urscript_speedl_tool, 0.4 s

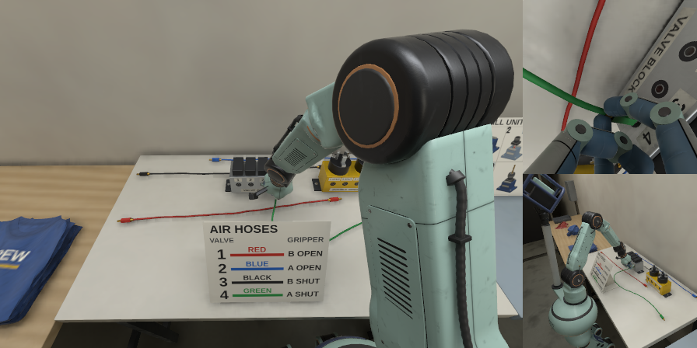R 51 612 474, -1 93 37, -1 -37 93, 15, tips 0 27 98, 10 -4 140, -9 -3 140. Base. Camera 670, 0 74 67, 100 0 0

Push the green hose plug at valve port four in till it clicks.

speedl(in_tool([0.002, 0.017, 0.002, 0.00, 0.00, 0.00]), a=5)
rq_move(251)
set_thumb([0.000, 0.003, 0.002])
set_index([0.011, 0.003, 0.005])
set_middle([-0.009, 0.001, 0.003])
set_base([0.000, 0.000, 0.000])
